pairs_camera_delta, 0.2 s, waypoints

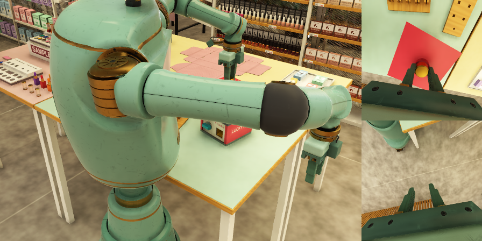R 345 138 943, 0 86 52, 65 -40 65, 37. L 187 -157 1392, 0 85 52, 59 -42 69, 31. Base. Camera 831, 0 -85 -52

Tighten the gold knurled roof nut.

R: position x=+0 y=+0 z=+0 | L: position x=-1 y=+0 z=+2 rotation rx=+0.1 ry=+24.5 rz=+14.9 grip=-31
